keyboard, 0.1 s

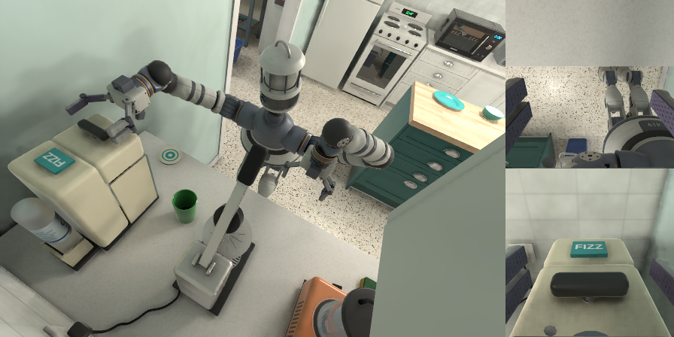R -302 412 395, -47 12 -87, -88 0 48, 120. L 265 564 396, 0 100 0, -89 0 47, 120. Camera 782, 14 78 61, 98 -18 0

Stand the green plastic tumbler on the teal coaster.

R> d3 r7 w4 i1
